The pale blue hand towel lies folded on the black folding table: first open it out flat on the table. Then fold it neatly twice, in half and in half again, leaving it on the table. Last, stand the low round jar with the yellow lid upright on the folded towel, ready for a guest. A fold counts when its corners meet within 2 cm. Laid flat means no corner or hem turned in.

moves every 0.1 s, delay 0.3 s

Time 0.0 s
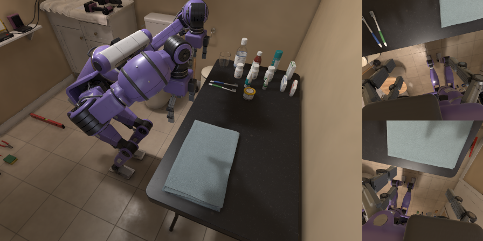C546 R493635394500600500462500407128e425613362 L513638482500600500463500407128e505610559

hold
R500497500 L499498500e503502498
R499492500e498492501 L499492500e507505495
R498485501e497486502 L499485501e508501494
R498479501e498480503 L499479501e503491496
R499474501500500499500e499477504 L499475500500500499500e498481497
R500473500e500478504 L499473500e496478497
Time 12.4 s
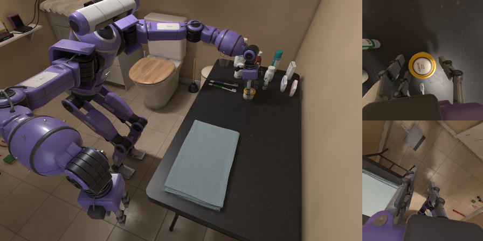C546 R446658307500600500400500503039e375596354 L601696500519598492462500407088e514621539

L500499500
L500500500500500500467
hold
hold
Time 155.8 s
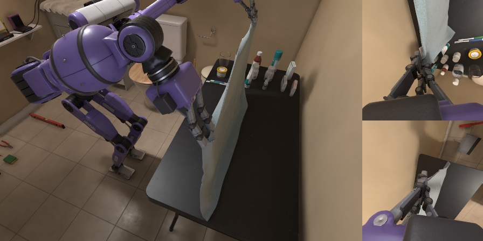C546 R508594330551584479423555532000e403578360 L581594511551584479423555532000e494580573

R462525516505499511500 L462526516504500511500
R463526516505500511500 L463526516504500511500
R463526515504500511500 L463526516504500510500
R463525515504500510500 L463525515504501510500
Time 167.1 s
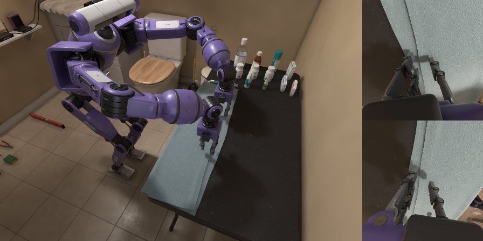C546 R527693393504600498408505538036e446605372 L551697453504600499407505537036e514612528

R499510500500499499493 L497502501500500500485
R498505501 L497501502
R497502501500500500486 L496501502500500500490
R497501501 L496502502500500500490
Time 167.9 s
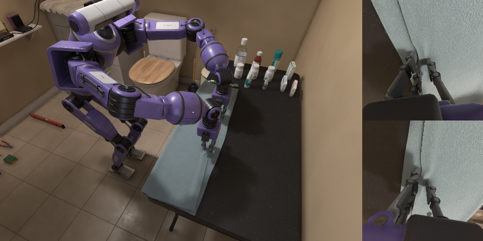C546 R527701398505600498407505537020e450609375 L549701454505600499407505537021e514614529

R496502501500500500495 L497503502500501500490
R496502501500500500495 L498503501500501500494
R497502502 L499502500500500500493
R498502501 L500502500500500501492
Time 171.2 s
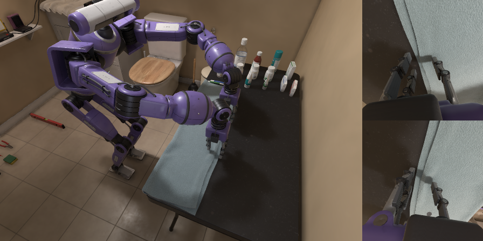C546 R536696393505600499408505538052e454611379 L558696449505600499408505538052e514614521

R500501500
hold
R500499500499499500492 L498500501500499500492
R500497500499492500500 L485497506500492500500
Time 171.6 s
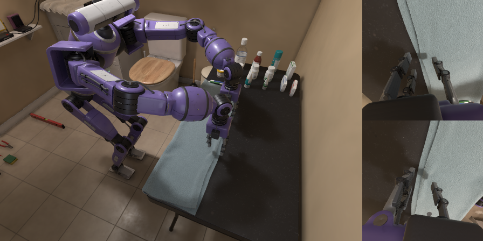C546 R536691393505600498408505538052e453608378 L558690449505600499408506538052e514612522

R500495501500485501500 L473495511500485501500e500487520
R499494501500483501500 L468494512499483501500e499486524
R500495500500482501500 L467494512499482502500e499489521
R500496500500482501500 L468496511500482502500e499491516
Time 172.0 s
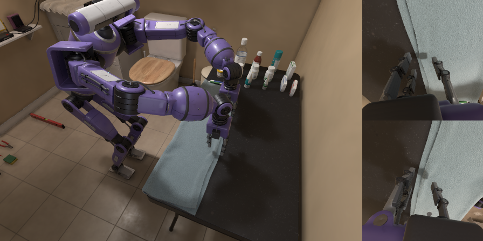C546 R536690393505600498406505533052e453608379 L555690450505600499406505533052e514611524

R500496501500482501500e502497502 L469497510500482502500e499492514
R500496500500482501500 L470496509500482502500e498492513
R502494501500483501500 L472495508500482502500
R499499502499483501500 L472498507500482502500
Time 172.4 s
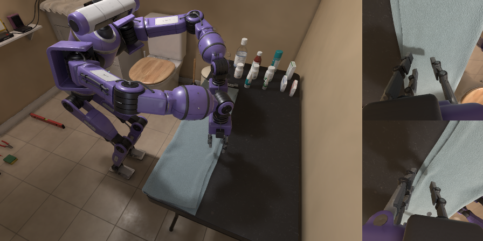C546 R536688393504600499400504506044e453608378 L541688455505600499400505506044e513605534

R501498501499482501500 L475498505500482502500
R500497501500482501500 L476497504500482502500
R500498502500482501500 L477497503500482502500
R500498502500482501500 L479498501500482501500
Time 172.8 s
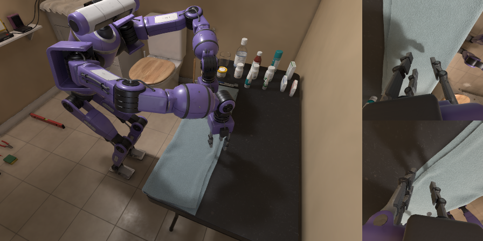C546 R536687394502600500402502479044e454607379 L528686459503600500402503478044e512602539

R501499503500483501500 L480499499500483501500e499494500
R501500503500483500500 L482499497500483501500e499493497
R501500503500482500500e502499502 L483500496500482501500
R501499503499482500500 L485500494500482501500
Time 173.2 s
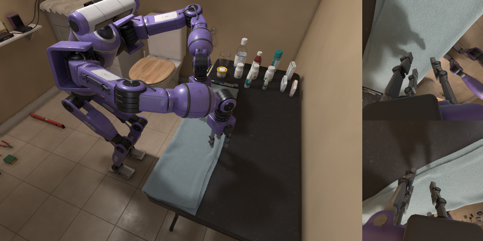C546 R536685395501600500412501452044e454608380 L518685460502600500413502452044e512601541

R502497505500483500500 L488499491499483501500
R500502507500482501500 L490501489500482501500
R503503510500482500500 L491502483500482501500
R507509524500484500500 L490508471500484500500
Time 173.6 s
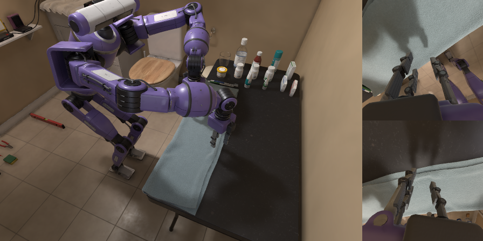C546 R537685396501600500429500430044e455607381 L511685458501600500429501430044e512598539

R511515538500486500500 L488515460500486500500
R512523543500488500500 L489522457500488500500
R511527539500491500500 L491526462499491500500
R506523524500495500500 L494523477499495500500
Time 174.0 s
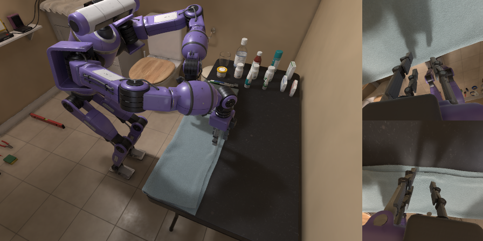C546 R538687402500600500450500413044e458609383 L506687450500600500450500413044e513600530

R502516509 L498517492e499508489
R500512500 L500512499
R500509500 L500509500
R500506500 L500506501
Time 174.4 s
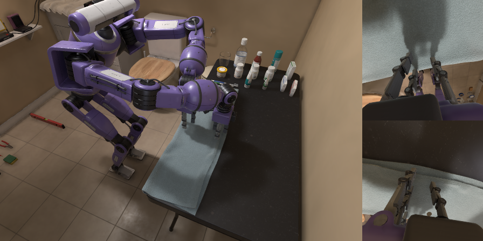C546 R543697418499600500463500407044e465616393 L502697435499600500463500407044e512608513

hold
hold
R500502500500500500492 L500502501500500500493
hold
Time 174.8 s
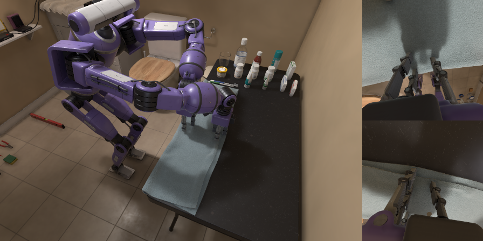C546 R543701418500600500463500407044e465618393 L502701434500600500463500407044e512609512

hold
hold
hold
L500502500500500500497
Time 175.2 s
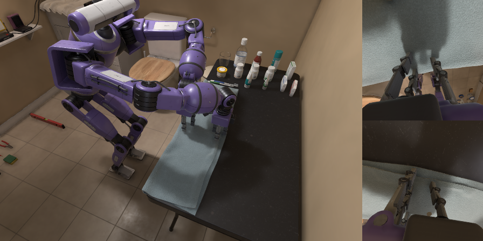C546 R543701418500600500463500407039e465618393 L502701434500600500463500407042e512609513

hold
hold
R500501500500500500493 L500501500500501501495
hold
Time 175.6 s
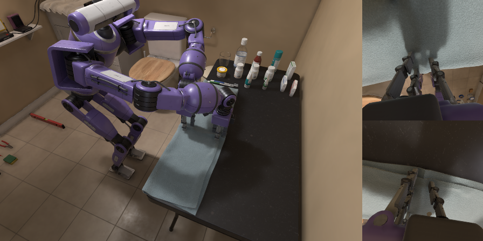C546 R543701418500600500463500407036e465618393 L502701434500600500463500407035e512609513

R500502499 L501502500500500500497
hold
R500501500500500500497
hold
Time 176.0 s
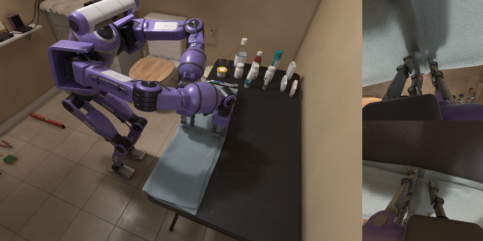C546 R543701418500600500463500407032e465618393 L502701434500600500463500407028e512609513

R500502500500500500495 L500502500500500500494
hold
R500501500500500500497
hold
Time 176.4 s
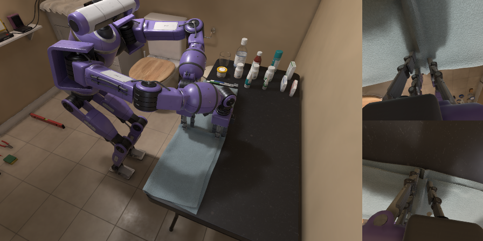C546 R543701418500600500463500407025e465618393 L502701434500600500463500407025e512609513

R500501499500500500494 L500501501500500501493
R500502499 L500502501
R500502500500500500494 L500503500500500500492
R500502500
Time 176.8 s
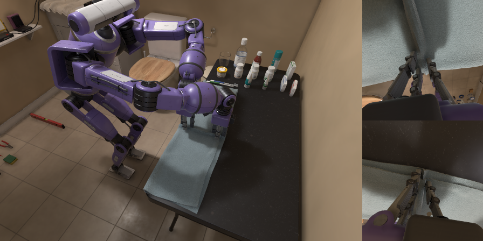C546 R543701418500600500463500407018e465618393 L502701434500600500463500407020e512609512

R500503500500500500495 L500503500500501500495
R501503500500500500495 L500503501500501500495
L500503501
hold
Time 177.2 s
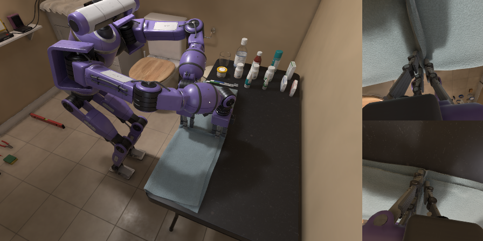C546 R542701418500600500463500407007e465618393 L502701434500600499463500407008e512609513

hold
R501502499500500500490
hold
hold
R501487499499499499500 L500489500501500501500
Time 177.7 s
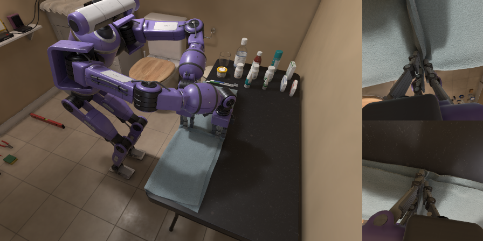C546 R542702418500600500462500407004e465618393 L502701434501600499463500407006e513609513

R501473500 L501474500
R500465500 L500467500
R499463500 L500466500e498480504
R500464500e496479498 L501466500e498478502
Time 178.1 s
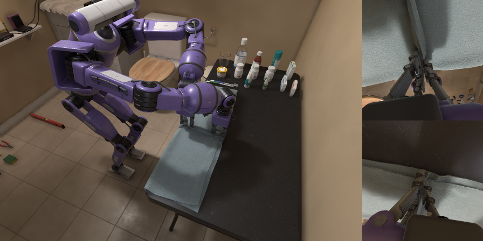C546 R542700418499600500463500407001e465617393 L502700434500600500463500407005e512609513

R500464500e497477500 L501466500501500501500
R499460500500501500500 L500463501501501501500
R498457500500502500500 L500459502501502500500
R496454500500504500500 L499455504500504500500
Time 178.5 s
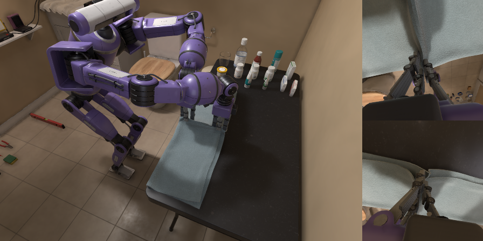C546 R542685418500600500463500407001e463609391 L503685434500600500463500407005e512600515

R494453499500506500500 L499454506500506500500e495478510
R493453498500508500500 L499454509500508500500e494477510
R492454498500509500500 L498454510500510500500e494479512
R490454498500511500500 L498454511501511500500e494481511
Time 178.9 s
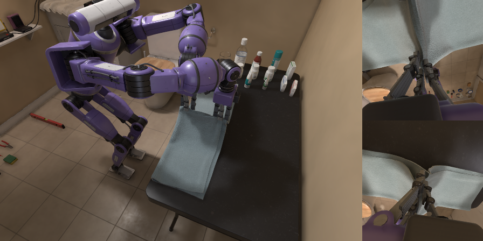C546 R541666418501600500460500408001e461599391 L502666435500600500460500408005e510592518

R488454498500513500500 L498454512501512500500e493481509
R485456497500515500500 L499456513501515500490e493482512
R482459497501516500500 L500459515501517500500
R481462497502517499500 L501462516501517499500
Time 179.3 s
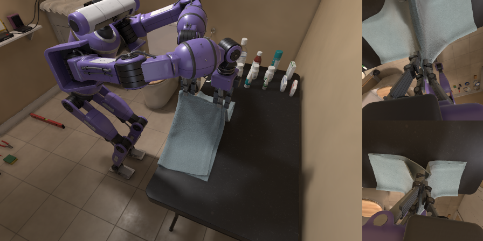C546 R537645417501600500447500415000e457588390 L502646440500600500447500415005e507582523

R480467498501517499500 L500466515502517499500
R479469499501517499500 L500470515502517499500
R479471499502518499500 L500472515502518498500
R479474501502518499500 L500474515501518498500
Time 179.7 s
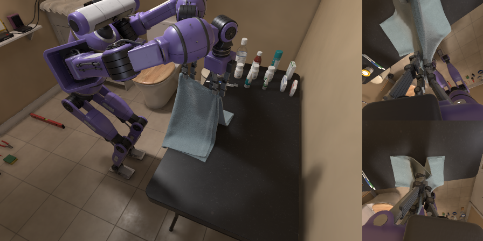C546 R530627416503600501428502430000e450579386 L502627446501600501428501431003e505576529

R478476503501517499500e481484494 L500475514501518498500e494491509
R478477505501517499500 L500477514502518498500
R478477506501518498500 L499478513502517498500
R478479508501518498500 L499479512501517498500
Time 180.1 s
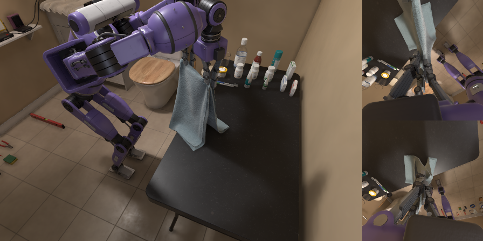C546 R520614416505600502412506452000e442573382 L502614453504600502412504452003e503572534

R476480510501517498500 L499480512501518498500
R474481511501517498500 L499481513501518498500
R473482511501517498500 L498482512500517498500
R472484511500517498500e486495496 L498484511500517498500e497496510
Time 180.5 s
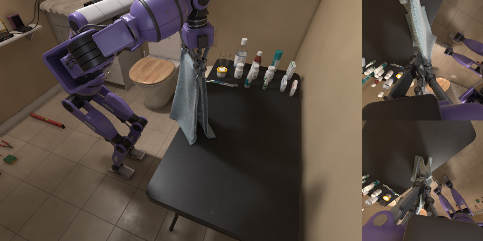C546 R510604419509600501403509478000e434567380 L501604459508600502403508477003e501569537

R471485512500518499500e488496496 L498485511501518498500e496496510
R471486512501518499500e491497497 L497485511500518498500
R470487513500517499500e491497498 L496487510500517499500
R471489514500517500500e493495500 L496489510500517499500
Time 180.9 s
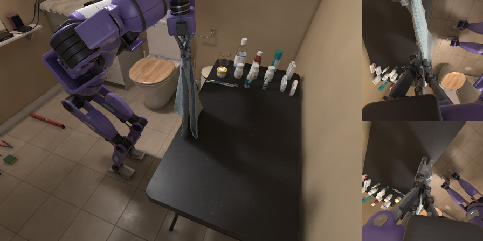C546 R498596424513599498401513503000e426563378 L501596464511599500401511504002e500568542

R475491514500515501500e499497501 L496491509501515500500
R485495509500509501500e502500501 L497494506501509500500
hold
L501500499
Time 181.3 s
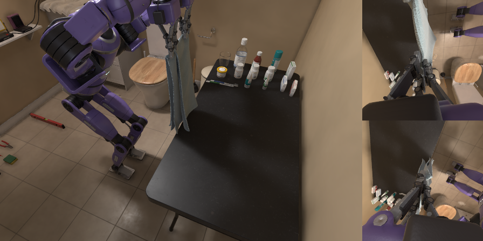C546 R485591429515599495406516529000e421561377 L499590469513599496406513530002e499568546

L501500500500500500500
hold
hold
L500500500
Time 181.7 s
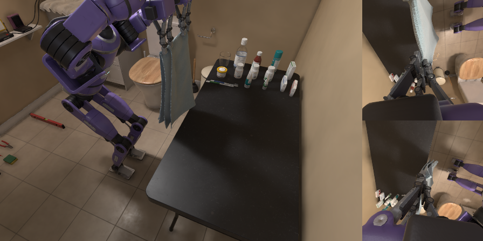C546 R481589432514599494408515537000e422561377 L498589470512599496408513537002e498568546

hold
hold
hold
hold
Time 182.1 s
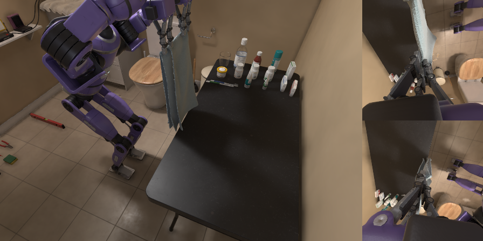C546 R481589432514599494408515537000e422561377 L498589470512599495408513537002e498568547

hold
hold
hold
hold
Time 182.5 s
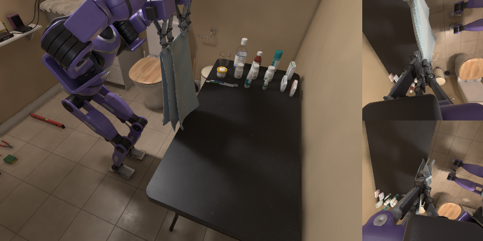C546 R481589432514599494408515537000e422561377 L498589470512599495408513537002e498568547

hold
hold
hold
hold
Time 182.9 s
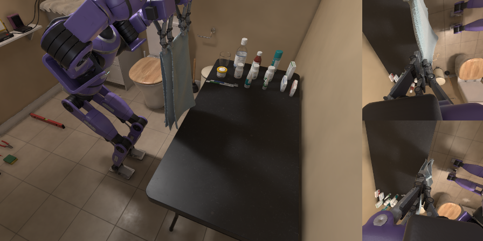C546 R481589432514599494408515537000e422561377 L498589470512599495408513537002e498568547

hold
hold
hold
hold
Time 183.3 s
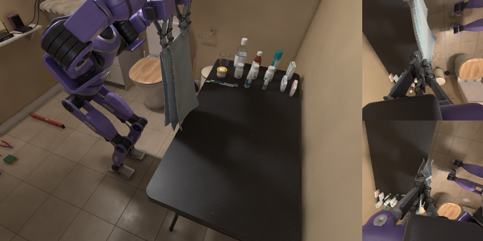C546 R481589432514599494408515537000e422561377 L498589470512599495408513537002e498568547

hold
hold
hold
hold
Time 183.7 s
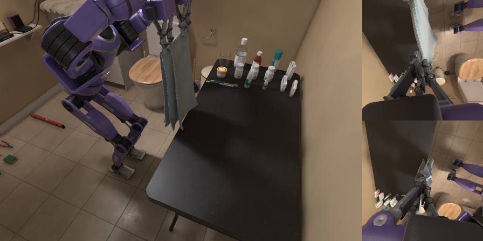C546 R481589432514599494408515537000e422561377 L498589470512599495408513537002e498568547

hold
hold
hold
hold
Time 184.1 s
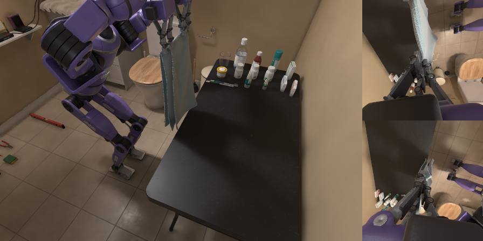C546 R481589432514599494408515537000e422561377 L498589470512599495408513537002e498568547

hold
hold
hold
hold
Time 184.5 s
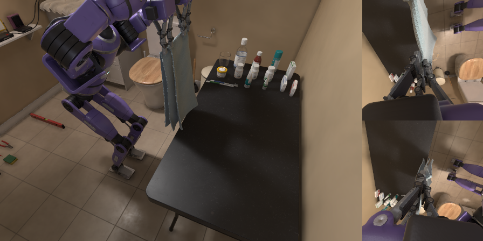C546 R481589432514599494408515537000e422561377 L498589470512599495408513537002e498568547

hold
hold
hold
hold
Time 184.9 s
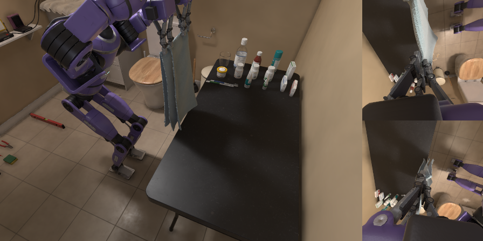C546 R481589432514599494408515537000e422561377 L498589470512599495408513537002e498568547

hold
hold
hold
hold
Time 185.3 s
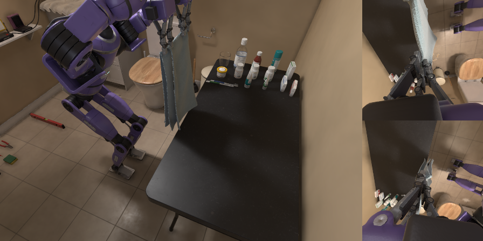C546 R481589432514599494408515537000e422561377 L498589470512599495408513537002e498568547

hold
R499499500 L499500501
R493498502500501498500 L491499504499501497500
R487498505499501496500 L483499508497501494500
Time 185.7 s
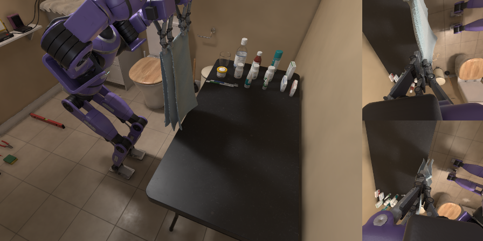C546 R481589432514599494408515537000e422561377 L498589470512599495408513537002e498568547

R482500507497500494500e491501495 L479501510496501492500
R481503508497500492500e493505493 L480505510497500492500
R486511505498500493500 L486512506498500494500
R492519502498500496500 L492519503499501496500
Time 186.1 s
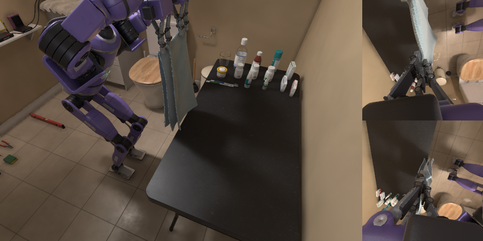C546 R479589433516598493409518537000e420561376 L495589471517598493409518537002e497567549

R498524500 L498524501
R503525499500501500500 L503525500
R514522494 L514522495500500500500e504509504
R524517489 L525517490
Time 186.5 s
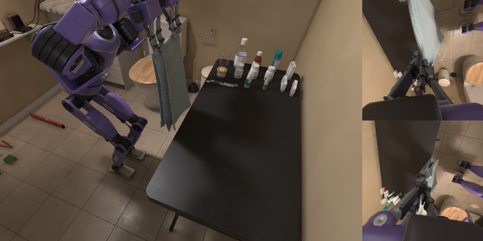C546 R472594435527596490411528535000e417564373 L488594474527596489411529536002e496568555

R533514486 L533513487
R538513484500500501500e512508500 L538512485
R541511482500500502500e515507503 L541511483501500501500
R543509482501500502500e518508504 L543510483
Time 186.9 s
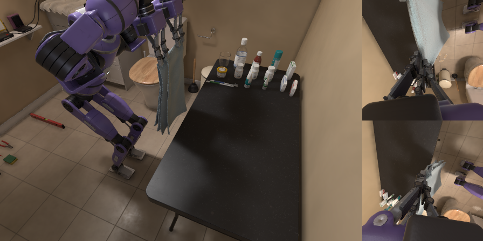C546 R478603433526596489411529536000e419568371 L494603472526596489411528536002e498572556

R544510481e520508506 L544509482501501501500
R544510481500501501500 L544510482501501501500
R543512482500501501500 L543512483
R543514482 L543513483e506508484
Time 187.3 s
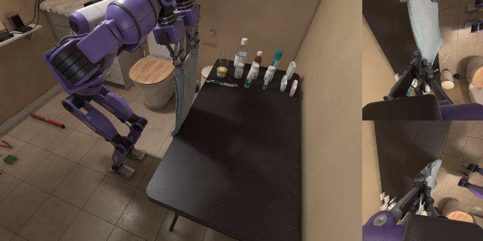C546 R496608426523597491410525536000e426572372 L512608465524597490410526536002e502577550

R542516482500500499500 L543515483e506508482
R541517482 L542517483e506509480
R541520482 L541520483500500499500e506512479
R541522483 L540521483e505512479
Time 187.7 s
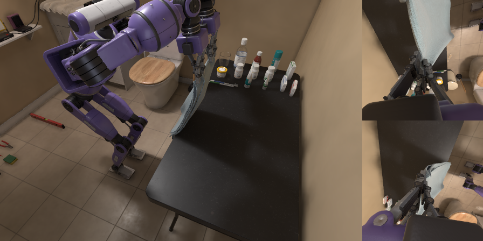C546 R515613418521597491410523537000e436576376 L531613457522597491410523536002e506581541

R539524483 L539524484e504511479
R537526484 L538526485
R535530485 L535530486499501498500
R532534486498500498500 L532534487
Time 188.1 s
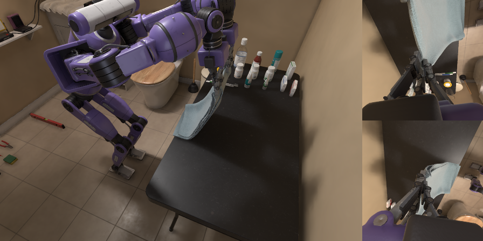C546 R533622411521598492410522536000e446581381 L549622450521597492410523536002e509585531

R528538488498500496500 L529537489499500496500
R525540489498501495500 L526539489498500495500
R523541489498501494500 L523541490498501494500
R523542490497500493500 L523542491498500493500e503520496
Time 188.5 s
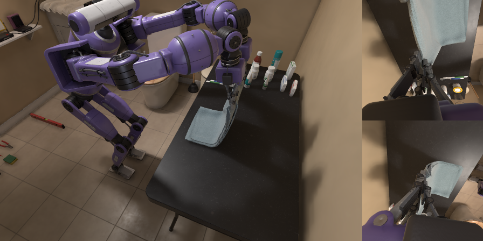C546 R548635405521597491410523536000e455589387 L564635443522597491410524537002e511593521

R523541489497500493500e507519503 L523541490497500493500e502520497
R523540489497500493500 L524539490497501492500e502521495
R524538490496500491500 L524539491496501491500e502523498
R523540490496501490500 L523540491496500490500e501523499
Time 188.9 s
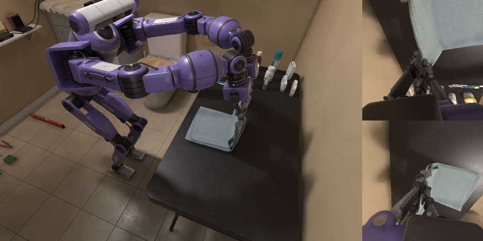C546 R559653400529595489412531535000e459599388 L575653439529595488412531535002e512602517

R523540490496501489500 L523539491496500489500
R522539489495500488500 L523538490495500488500
R519533491495500488500 L520533491495500487500
R516528493495500488500 L517528494495500488500
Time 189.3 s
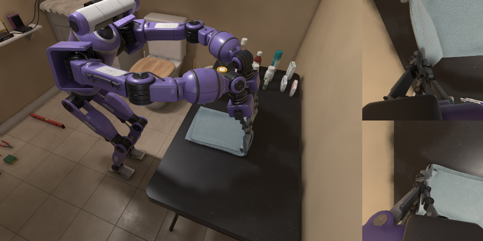C546 R569670396539591484416542534000e462608390 L585670435540590484416543534002e513612515

R513523494495500488500 L514523495495500489500
R512520494495500489500 L512520496496500489500
R512519494495500489500 L511518495496500488500
R511519494495501488500 L512519496495500487500
